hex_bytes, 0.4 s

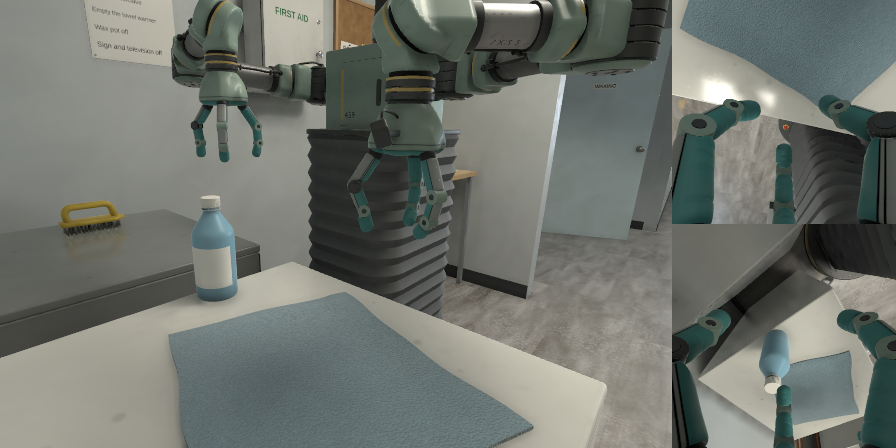R -218 53 752, 0 100 1, 94 0 -33, 110, tips 0 -63 147, 55 31 147, -55 31 147. L 88 123 473, 0 100 1, -100 0 -3, 60, tips 0 45 147, 29 -17 147, -29 -17 147. Camera 302, 0 26 97, 100 -1 0

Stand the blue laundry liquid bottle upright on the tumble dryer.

4BA9388607F07FD64736A800800800800800800800800800B4F5C09F57F27FA4D0CD28007368017AE833802852832802
